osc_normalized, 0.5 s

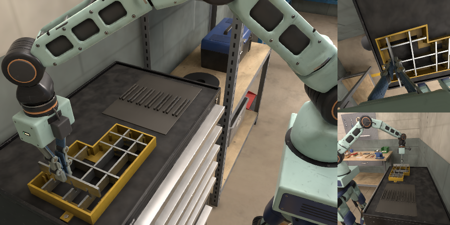R 558 278 74, 0 -1 -100, -8 -100 1, 4. Base. Camera 143 624 604, 32 -73 -61, -92 -39 -1

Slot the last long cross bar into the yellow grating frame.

[-0.002, 0.003, -0.015, 0.010, 0.002, -0.007, 1.00, 0.000, 0.000, 0.000]
